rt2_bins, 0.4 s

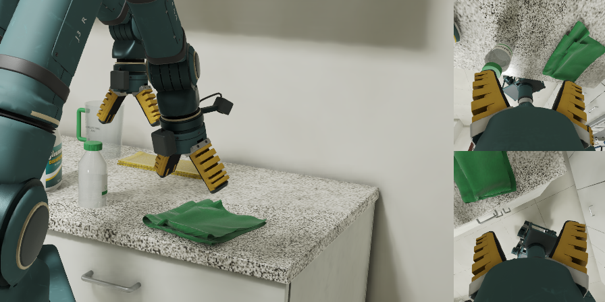R 396 175 1031, 23 14 -96, 49 -87 -1, 82. L 367 513 1060, 0 -11 -99, 76 -65 7, 81. Camera 43 -948 1357, 33 91 -23, 94 -33 5

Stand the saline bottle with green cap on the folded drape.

0 136 73 139 138 138 122 17 79 151 124 147 128 150 10
